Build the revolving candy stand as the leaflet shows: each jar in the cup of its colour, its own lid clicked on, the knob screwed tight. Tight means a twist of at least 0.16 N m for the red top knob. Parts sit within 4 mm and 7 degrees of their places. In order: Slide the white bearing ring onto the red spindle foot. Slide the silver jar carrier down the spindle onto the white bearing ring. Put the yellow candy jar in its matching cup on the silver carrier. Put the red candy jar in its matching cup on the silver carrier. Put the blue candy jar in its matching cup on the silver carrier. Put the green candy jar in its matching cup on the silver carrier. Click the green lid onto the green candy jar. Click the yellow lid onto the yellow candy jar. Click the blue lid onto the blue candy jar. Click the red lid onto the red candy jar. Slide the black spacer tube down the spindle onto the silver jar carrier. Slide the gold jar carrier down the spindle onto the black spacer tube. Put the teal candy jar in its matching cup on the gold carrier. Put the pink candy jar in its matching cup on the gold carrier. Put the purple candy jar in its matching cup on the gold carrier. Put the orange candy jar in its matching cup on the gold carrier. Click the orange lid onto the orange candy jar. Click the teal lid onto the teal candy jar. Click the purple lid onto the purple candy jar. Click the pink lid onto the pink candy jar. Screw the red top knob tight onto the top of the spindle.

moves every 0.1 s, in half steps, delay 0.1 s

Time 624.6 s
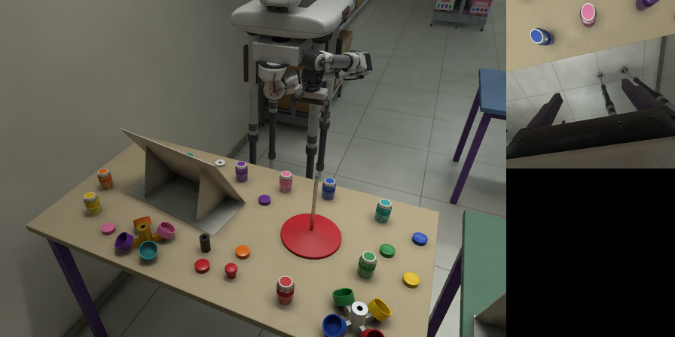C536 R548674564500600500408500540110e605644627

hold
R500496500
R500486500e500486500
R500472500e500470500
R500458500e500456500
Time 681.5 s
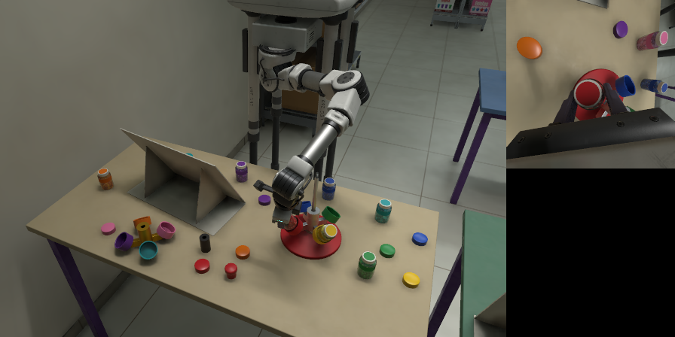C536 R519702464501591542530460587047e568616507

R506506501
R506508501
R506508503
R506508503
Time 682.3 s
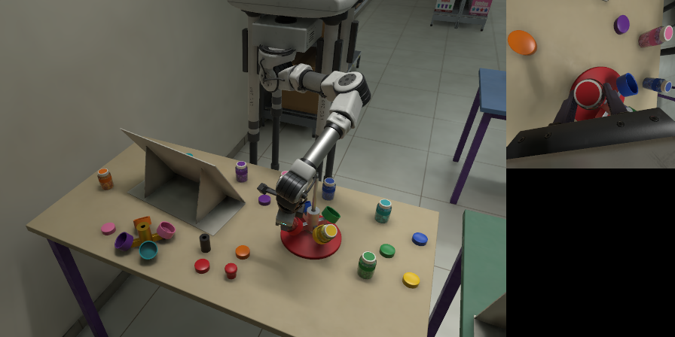C536 R522706464501591542530460587047e569618508

R506508501
hold
hold
R502504500500500500515
hold
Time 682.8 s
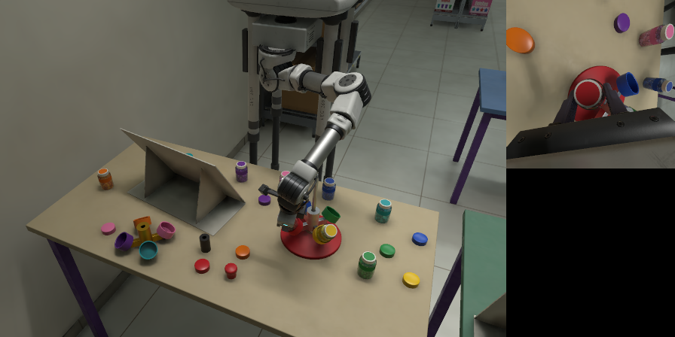C536 R523707465501591542530459586047e570619508

hold
hold
hold
hold
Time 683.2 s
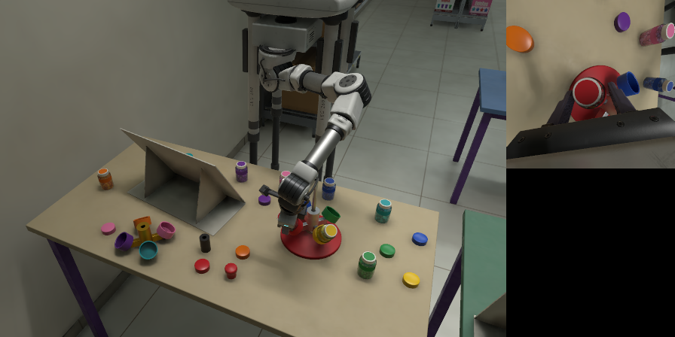C536 R523707465501591542530459586062e570619508

R494490499
R483474494
R473458489
R464450486
R469450492500502502500
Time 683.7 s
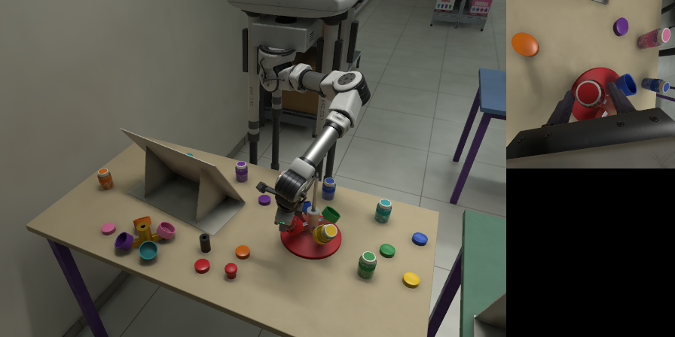C536 R520703464501591542530459586062e568617508

R482452504500504504500
R507446525501510508508
R524434552504516514500
R541428572504522518500
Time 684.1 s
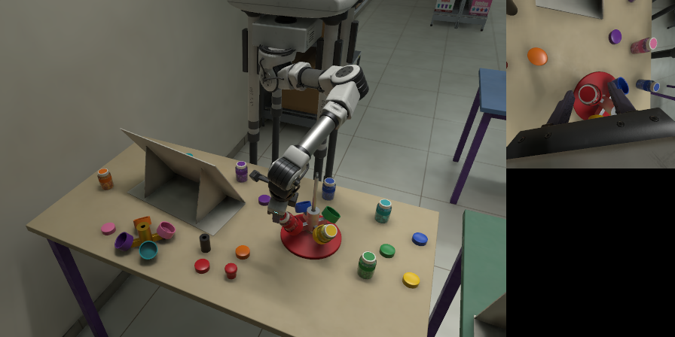C536 R517691466499591543535460585062e570609512

R552430587503526522500
R559440596503528524500
R564454599503530526500e576488600
R566478601503532526500e574506602
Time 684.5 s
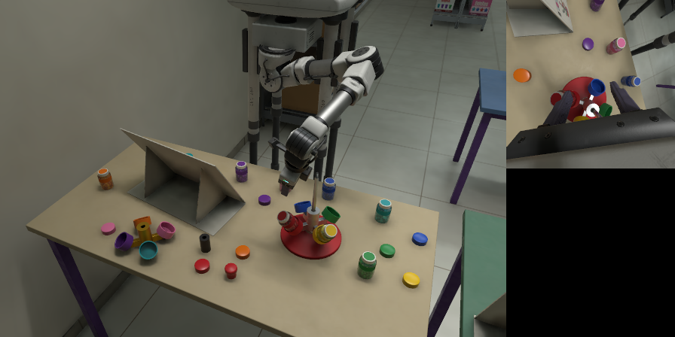C536 R526678481494590544553465577070e582603525

R572504602503532526500
R574526600503530526500
R575544592503530528500
R574558582501530528500
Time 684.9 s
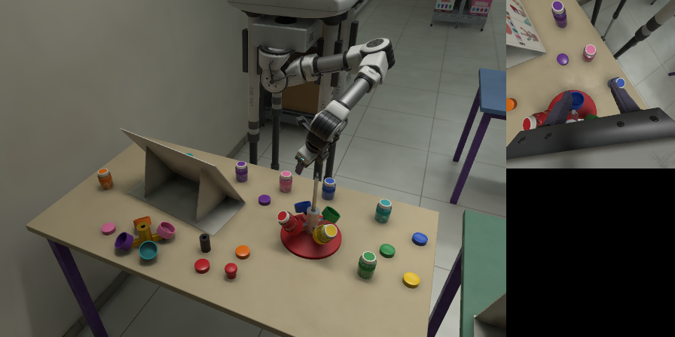C536 R541678501489588547574476563070e596606546

R577568572501528526500
R576576562499526524500
R571582554499524522500
R553574540498520516500
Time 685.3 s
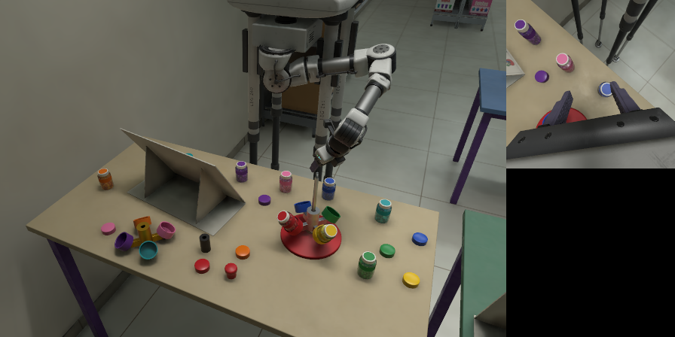C536 R558693517481584550589493545070e607620567

R531554521499514510500
R513534507499508506500
R506522503
R504512504
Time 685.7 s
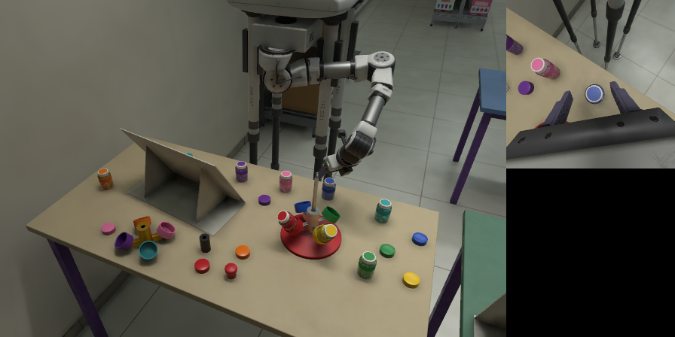C536 R564703521479583552593500537070e608626570

hold
hold
hold
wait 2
R498520502
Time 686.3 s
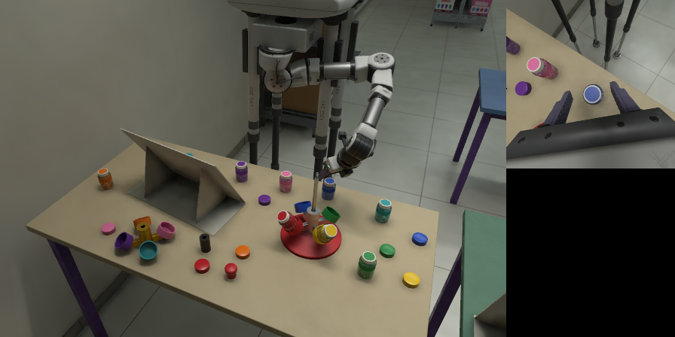C536 R564704521479583552593500537070e608626571

R498540502
R498558502e501540490
R500562502e501544494
R500556502
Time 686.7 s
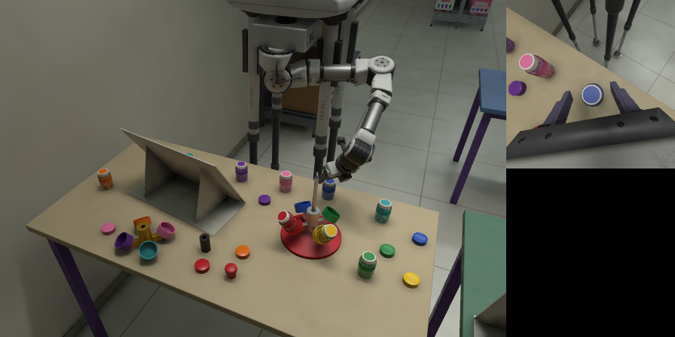C536 R564711522479583552593500537070e608630570

R500540502
R500526502
R500516500
hold
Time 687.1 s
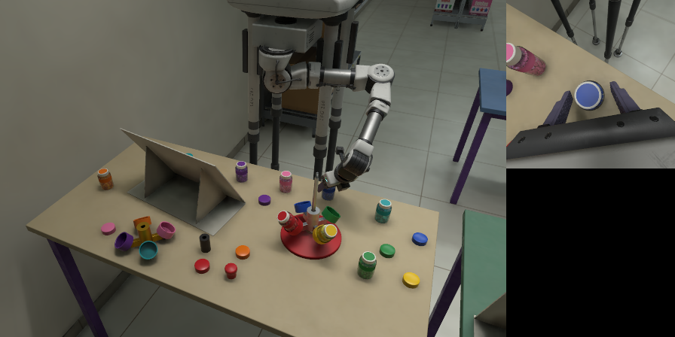C536 R564720522479583552593500537070e608636569

R500502500
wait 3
R500500500500500500460
R500500500500500500460
R500500500500500500460
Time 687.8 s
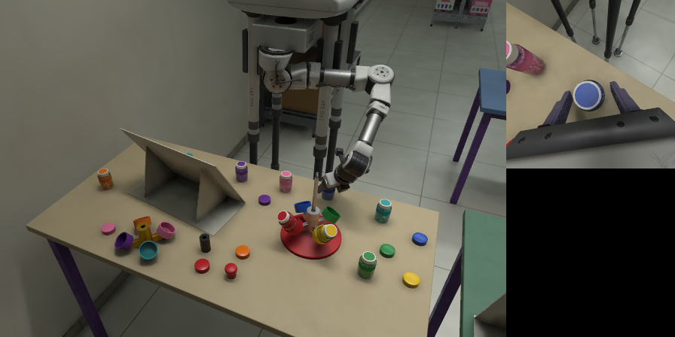C536 R564721522479583552593500537070e608636569

hold
R500500500500500500460
R500500500500500500460
R500500500500500500490
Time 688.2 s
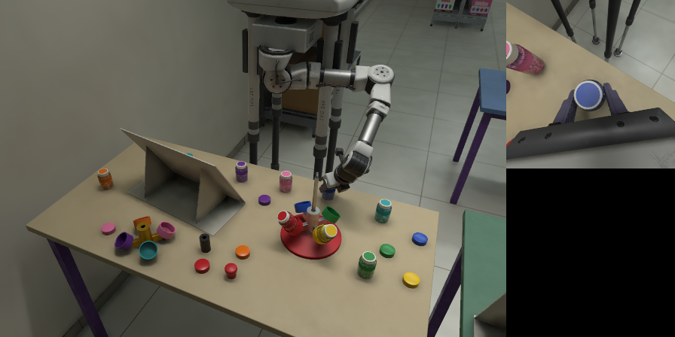C536 R564721522479583552593500537047e608636569

R500500500500500500490
R500490500500500500490
R498472498
R493450495496504498500
R489434489489510495500
R478420482481516490500
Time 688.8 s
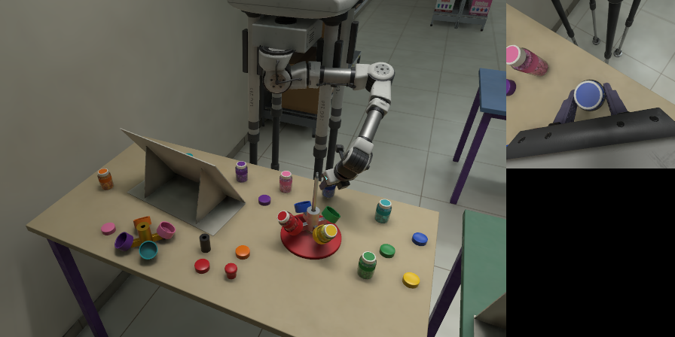C536 R563714521481584550594500535047e608631569

R465408474472522485500
R448408468468528482500e490436487
R432416468467532480500
R419440465469532477500
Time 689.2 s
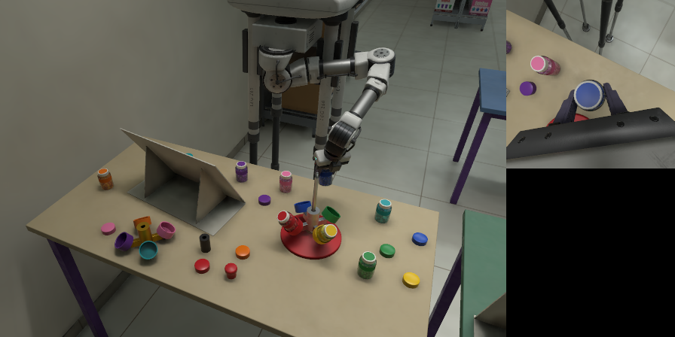C536 R557698517495593536597496522047e607620569

R415472460471530477500
R419506447475530477500
R434532431477528476500
R456540433482524480500
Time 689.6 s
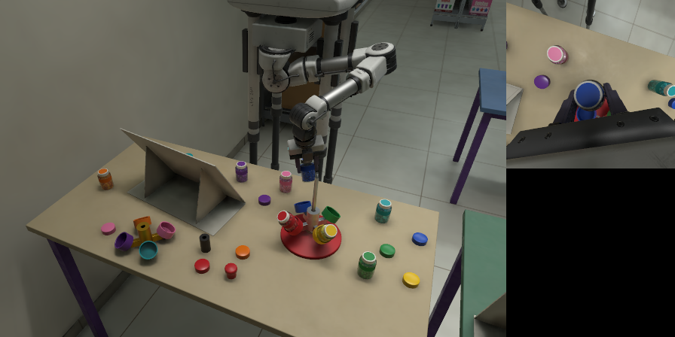C536 R539692507519597513598481500047e598611545

R478532450486516487500
R497522472491510493500
R502514486496504496500
R501508492
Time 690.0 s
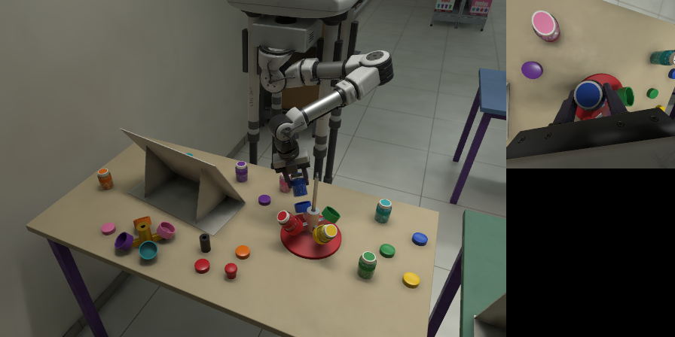C536 R534699498528596502596472492047e593612535

hold
hold
hold
hold
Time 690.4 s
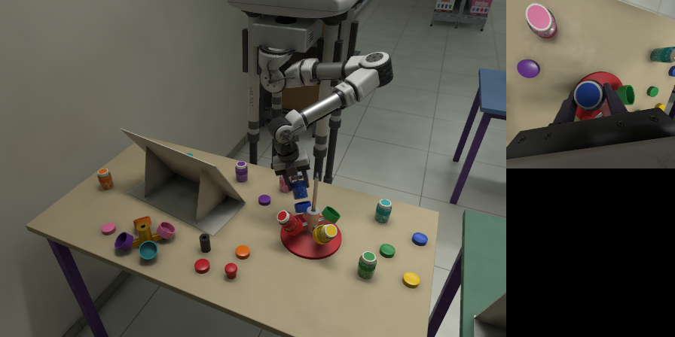C536 R534699497529596502596472492047e593613535

hold
R502502498
R502506496
R501510494
R501510494
R503510494
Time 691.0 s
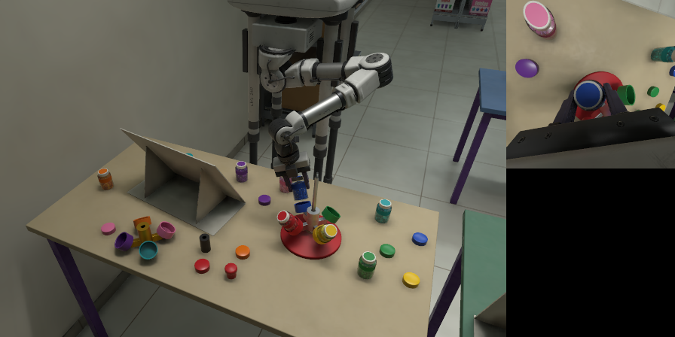C536 R535701496529596502596472492047e593614534

R503510494
R503510494
R501508494
R502508496
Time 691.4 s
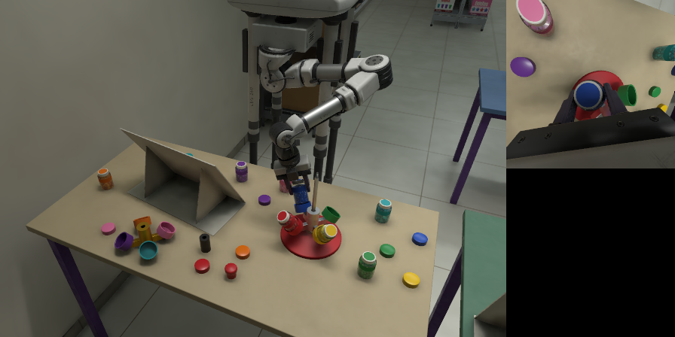C536 R535703495529596502595471492047e593615534

R502508496
R501508494
R501508494
R501508494
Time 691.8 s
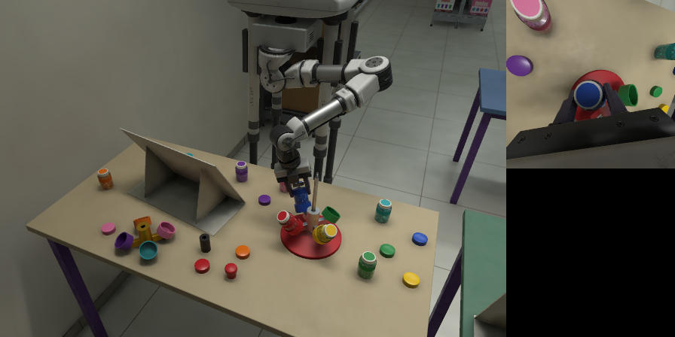C536 R536704494529596502596471492047e593616533

R503508494
R501508494
R501510494
R501510494
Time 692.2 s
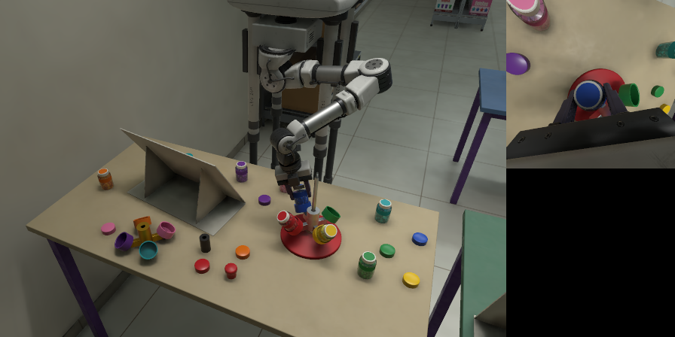C536 R536706493529596502596472492047e592617532

R502508496
R500500500
hold
hold
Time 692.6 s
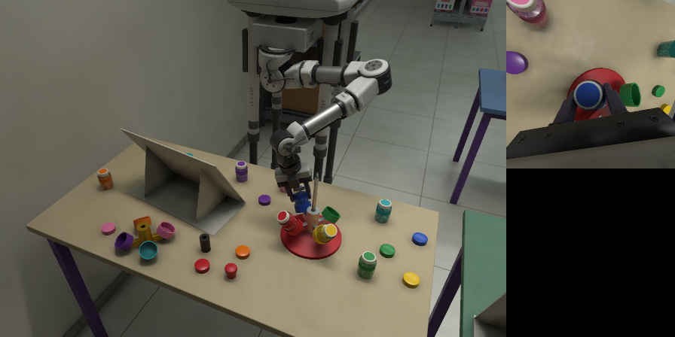C536 R536707492529596502595471492047e592617532

hold
hold
hold
R500500500500500500515
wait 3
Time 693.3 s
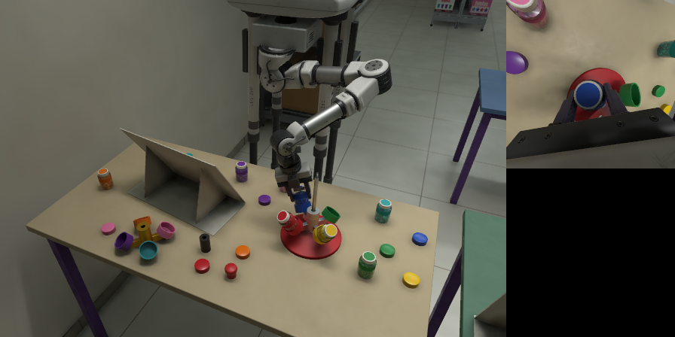C536 R536707492529596502595471492047e592617532

hold
R497488508
R490470521
R488452532
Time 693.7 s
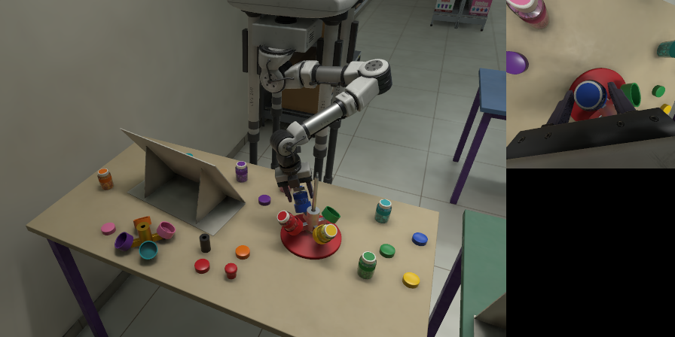C536 R536707493529596502595471492062e592617532

R486444536
R497440529502504500500
R516440516506508501508
R545440491508516501500
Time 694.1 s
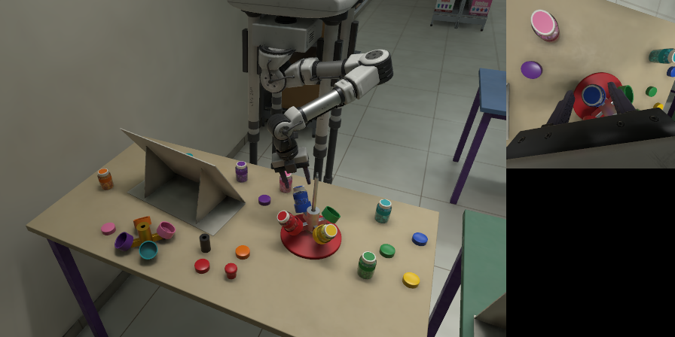C536 R534696499529596502595471491062e593610536

R572440463512522503500
R592442441514526502500
R599448430515528504500
R598460422515530504500e507508511
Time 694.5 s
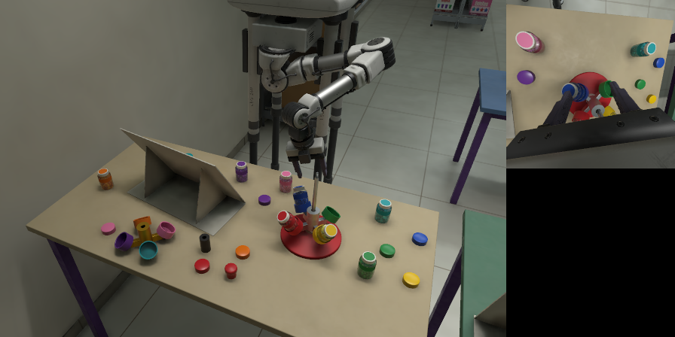C536 R549682491528596506593475473070e597604549

R597470416514532502500
R586490407516532502500
R571508397517532504500
R552530393515532504500
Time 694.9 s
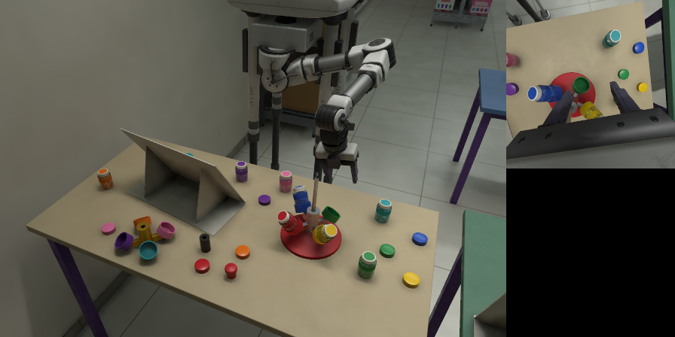C536 R566677476527596510587481454070e597607546

R540548393513532505500
R530564396513532505500
R526574394513532505500
R522580399513530505500
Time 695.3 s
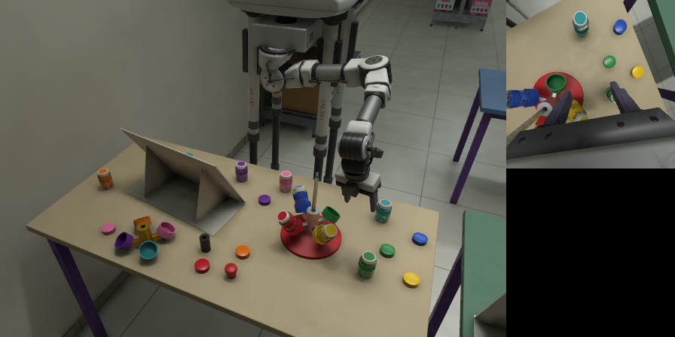C536 R575685455525596515575490435070e591616530

R521584403511526505500
R516570428508520503500
R509550457504516502500
R504528479
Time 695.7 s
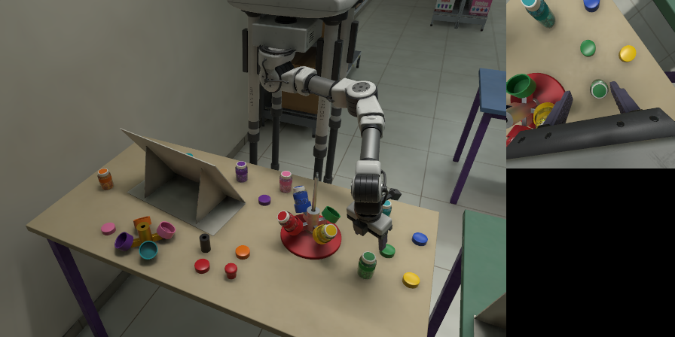C536 R579701436524595519563500422070e578629513

R501518488
R499510492
hold
hold
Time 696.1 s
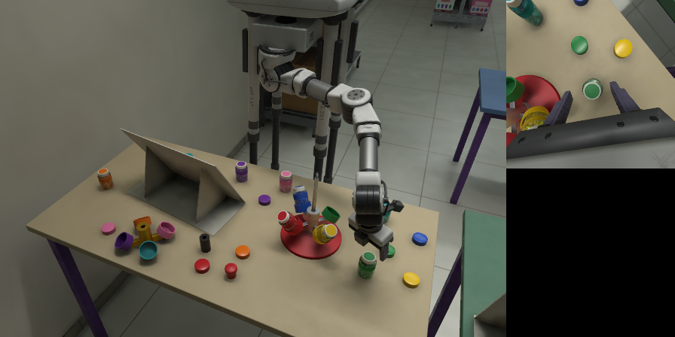C536 R580705433524595518560500420070e575632511

hold
hold
R500520500
R500540500
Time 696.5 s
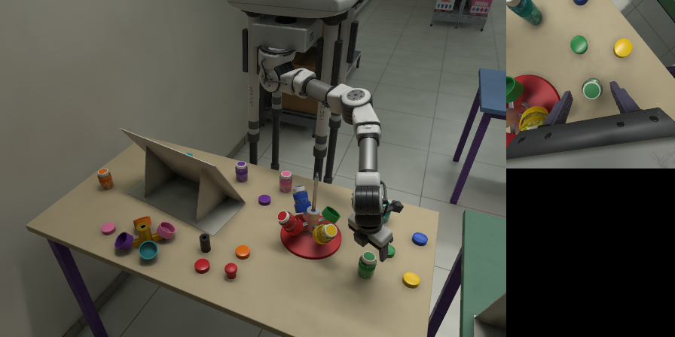C536 R580706433525595518559500420070e575632511

R500560500
R500562498
R500554500
R498538500
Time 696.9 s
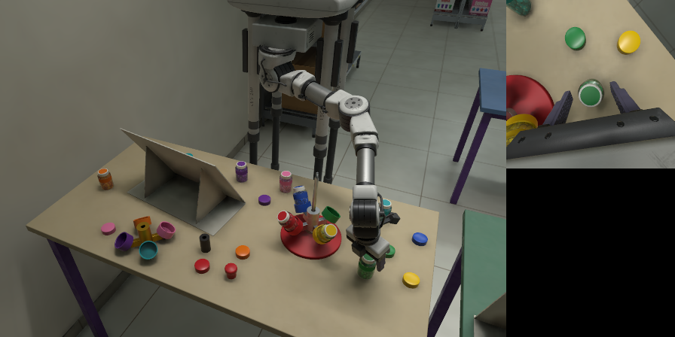C536 R580718433525595518560500420070e574639509

R498524500
R498514498
R500506498
R500502500
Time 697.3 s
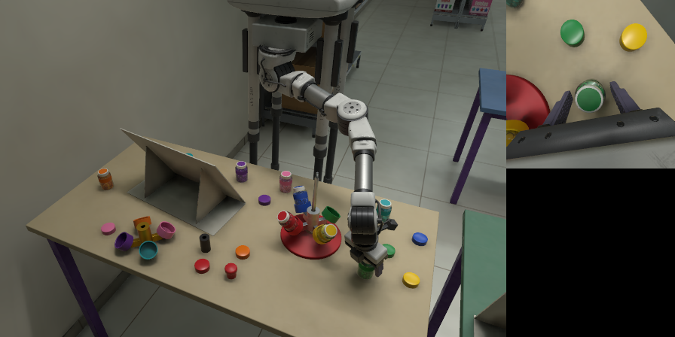C536 R579721433525595518559500420070e573641509

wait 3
R500500500500500500460
R500500500500500500460
R500500500500500500460
hold
hold
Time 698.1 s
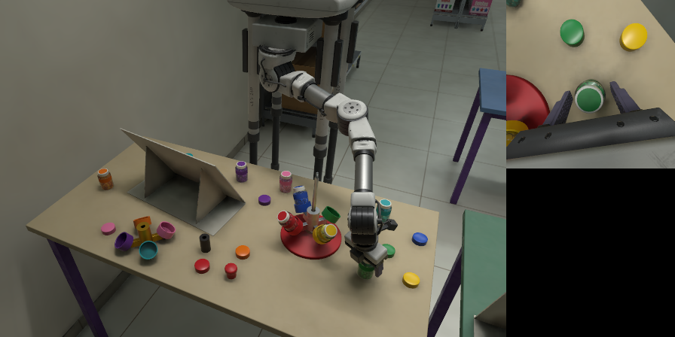C536 R579721433525595518559500420066e573641509

R500500500500500500460
R500500500500500500460
R500500500500500500490
R500490500500500500490
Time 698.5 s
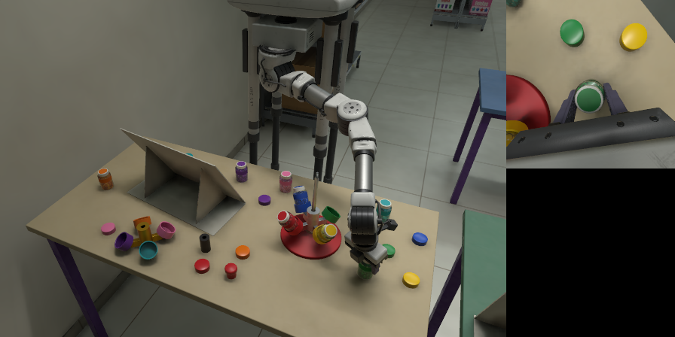C536 R579721433525595518559500420047e573641509

R500472498500500500490
R500454504500500502500
R498448518497500506500
R497444543494500515500
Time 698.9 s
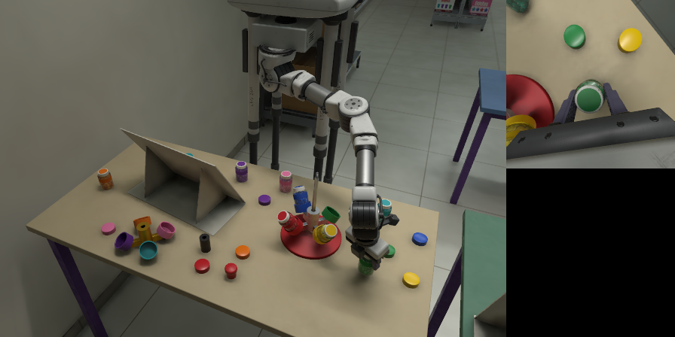C536 R579715433524595518559500419047e574638510

R496438567491500525500
R496432587490500533500
R493430597488502538500e592480630
R488442606486502538500
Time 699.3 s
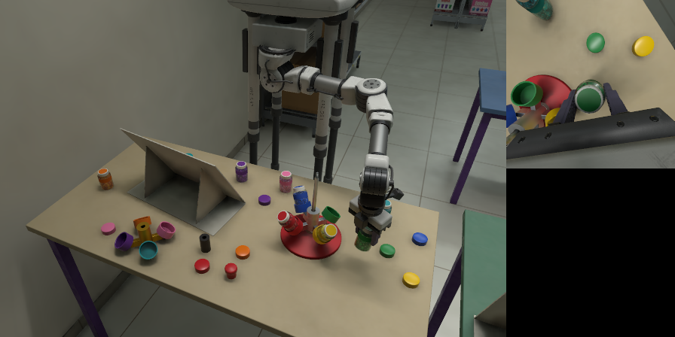C536 R578701450503599510558506419047e594629532

R479462613485500540500
R469482614486500538500
R460498609488502536500
R460508585491502527500
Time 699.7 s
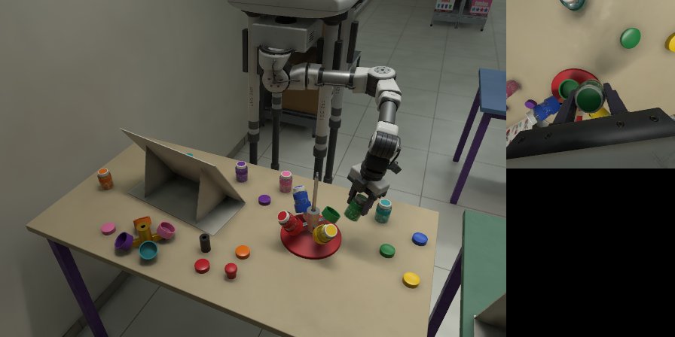C536 R574696470481598501556511418047e605631554

R468512552492500521500
R479512525495500513500
R487510514
R493506507
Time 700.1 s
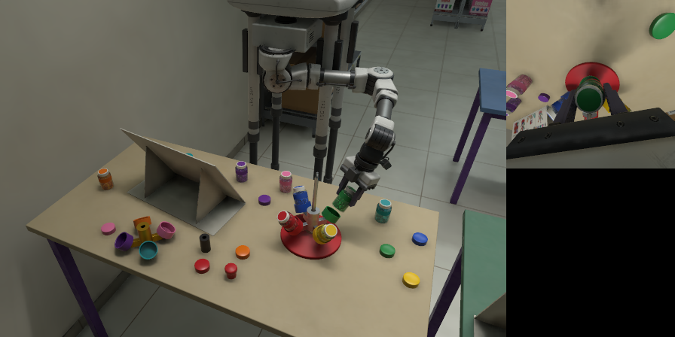C536 R568698480469595496554514417047e608638569

R496502504
hold
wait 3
R498500500
R496504498
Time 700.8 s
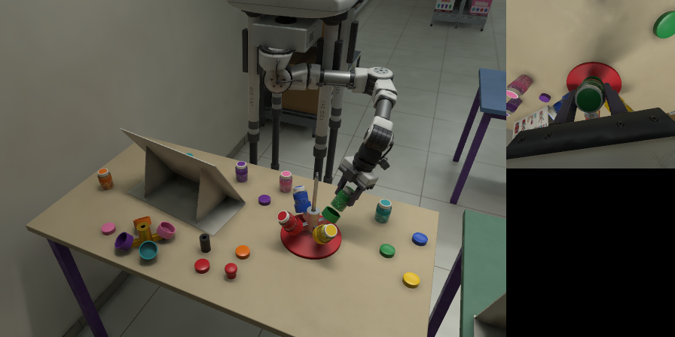C536 R568699481469595496554514417047e608638570

R494510499
R494512497
R494510499
R494508499
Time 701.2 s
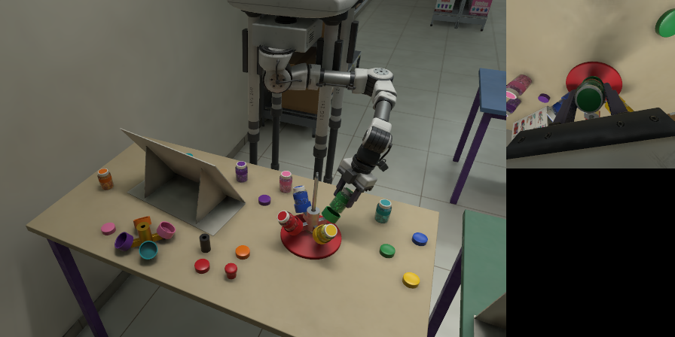C536 R567700480469595496554514417047e608639570

R494508499
R496510496
R496510496
R496508496
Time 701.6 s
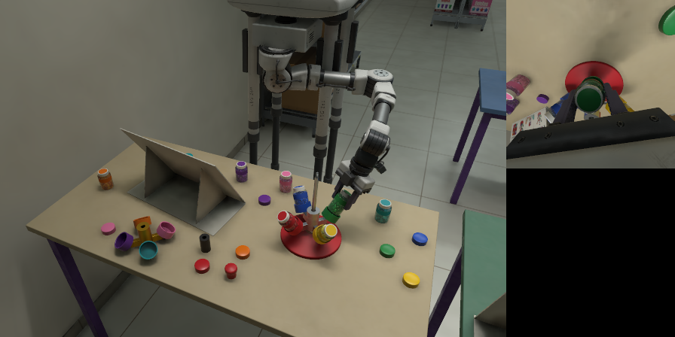C536 R566703480469595497554514417047e608640569

R494506497
R494508497
R494508497
R494510499
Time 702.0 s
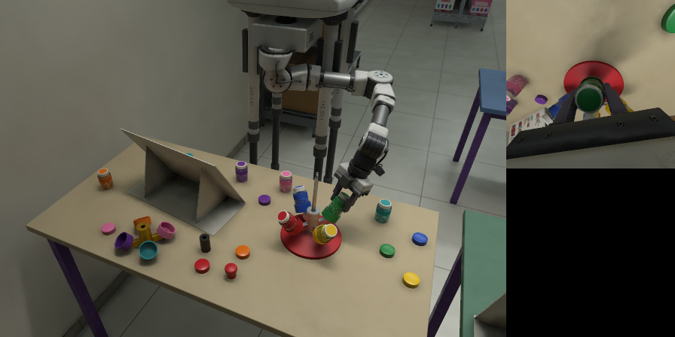C536 R564704479469595496554514417047e608641568

R494508499
R494508499
R496508498
R496506498
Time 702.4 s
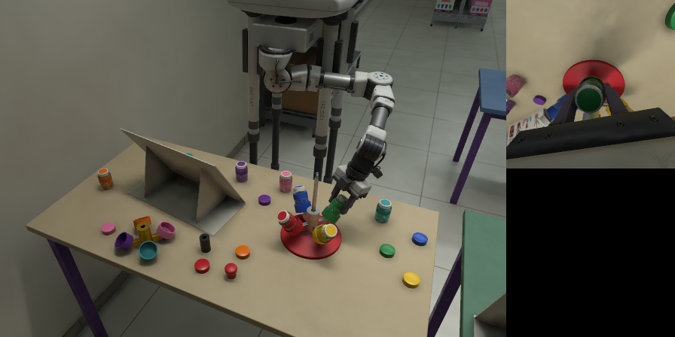C536 R563706479469595496554514417047e608642567

hold
hold
hold
R500502500500500500515
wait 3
